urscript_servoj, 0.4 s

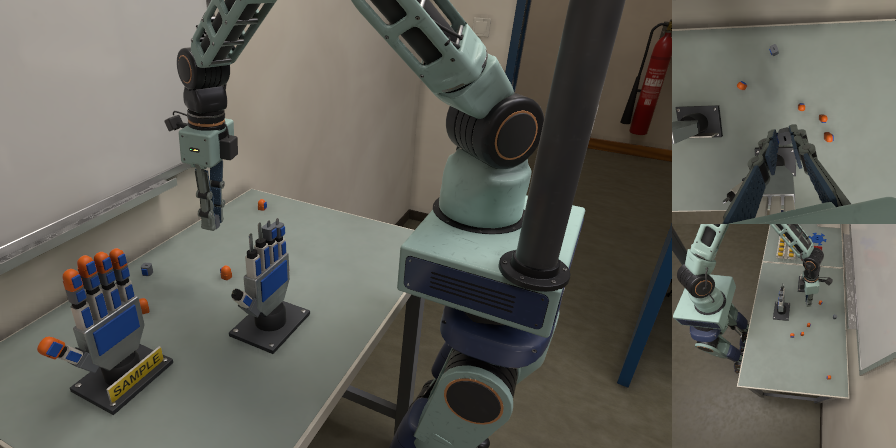R joints -51 40 -48 108 42 47 -33, 503 117 183, 6 1 -100, 25 -97 0, 21. Torso joints 435. Base. Camera -124 759 644, 42 -77 -48, -87 -49 1
servoj([-0.8856, 0.7045, -0.8404, 1.8842, 0.7261, 0.8142, -0.5797])
rq_move(216)
set_torso([0.435])
set_base([0.000, 0.000, 0.0000])

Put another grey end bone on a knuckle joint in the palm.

servoj([-0.9799, 0.4271, -0.8092, 2.0247, 0.4641, 0.8205, -0.9400])
rq_move(255)
set_base([0.000, 0.000, -0.0001])
